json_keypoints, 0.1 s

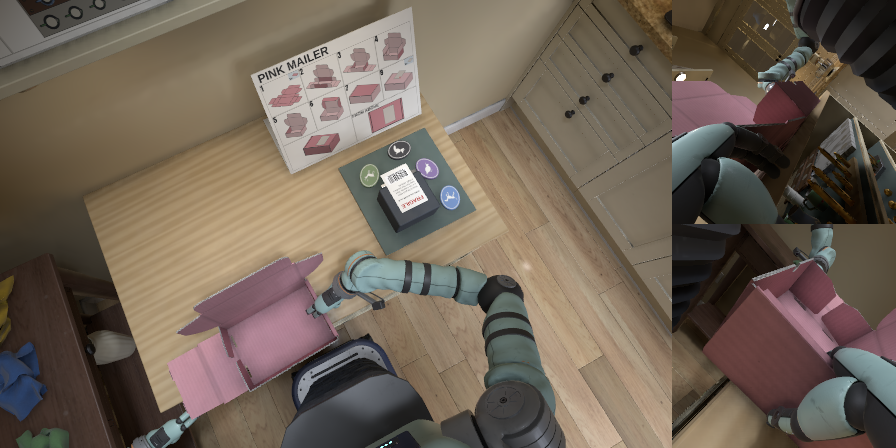R 343 -62 885, -1 8 -100, -4 100 8, 6, tips 13 43 103, 18 60 104, 4 62 104. L 257 330 849, 17 -59 -79, -21 76 -61, 61, tips 13 -2 105, 18 -76 106, 4 -76 105. Base. Camera 262 -54 1940, 24 -12 -96, -45 -89 0
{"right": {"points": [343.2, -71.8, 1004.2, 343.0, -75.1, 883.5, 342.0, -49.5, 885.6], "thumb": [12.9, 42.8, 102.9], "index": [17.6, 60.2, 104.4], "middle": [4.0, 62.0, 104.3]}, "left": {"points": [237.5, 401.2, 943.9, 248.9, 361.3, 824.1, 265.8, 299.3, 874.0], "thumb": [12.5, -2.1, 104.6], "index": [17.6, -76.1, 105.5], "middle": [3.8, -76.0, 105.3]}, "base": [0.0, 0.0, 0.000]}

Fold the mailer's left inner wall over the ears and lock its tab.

{"right": {"points": [342.4, -70.0, 996.5, 342.1, -71.4, 876.1, 341.3, -51.5, 877.5], "thumb": [14.3, 53.1, 98.2], "index": [17.5, 56.5, 103.8], "middle": [3.6, 61.4, 104.2]}, "left": {"points": [244.7, 395.0, 966.8, 253.9, 355.5, 846.7, 269.7, 292.6, 896.5], "thumb": [12.7, -1.3, 104.4], "index": [17.3, -76.6, 105.5], "middle": [3.8, -76.3, 105.3]}}
